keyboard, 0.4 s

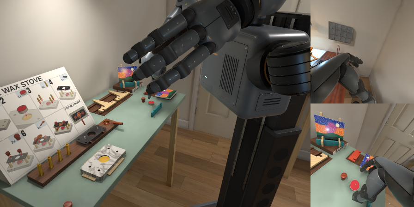R 1 492 1104, -24 97 8, 40 2 92, 44, tips 17 5 123, 27 86 125, 6 44 75, -13 40 67. L -6 78 315, -78 61 14, 22 5 97, 96, tips 17 13 122, 29 -106 123, 6 -107 125, -18 -107 121. Base. Camera 563, 1 45 89, 100 -3 0

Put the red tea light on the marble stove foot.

R> d1 f9 s1 e1 j1 x8 thumb 0 5 0 index -1 -5 0 ring 0 0 -1
